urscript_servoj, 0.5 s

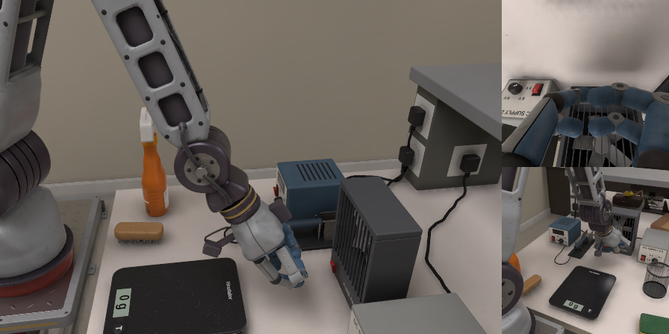R joints 20 18 140 -14 -12 -91, 763 -156 70, 53 -14 -83, 11 99 -10, 0, tips 0 0 147, 18 11 108, -18 11 108, -18 -11 108. Torso joints 341. Camera 608 -649 567, 14 86 -50, 99 -16 1
servoj([0.3532, 0.3097, 2.4471, -0.2465, -0.2046, -1.5878])
rq_move(255)
set_thumb([0.000, 0.000, 0.147])
set_index([0.018, 0.011, 0.108])
set_middle([-0.018, 0.011, 0.108])
set_ring([-0.018, -0.011, 0.108])
set_torso([0.341])

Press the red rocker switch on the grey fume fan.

servoj([0.2935, 0.3991, 2.4742, -0.3282, -0.4843, -1.4827])
